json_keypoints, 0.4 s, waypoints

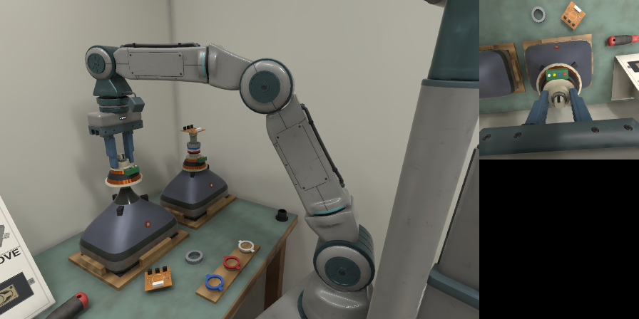R 516 279 1017, 0 0 -100, -29 96 0, 33. Camera -140 489 1247, 69 -64 -33, -67 -74 2
{"arm": {"points": [515.5, 279.0, 1137.3, 523.2, 253.5, 1017.3, 507.8, 303.8, 1017.2]}}

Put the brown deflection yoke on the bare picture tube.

{"arm": {"points": [515.4, 278.4, 1106.7, 521.7, 257.7, 986.8, 509.2, 298.4, 986.6]}}
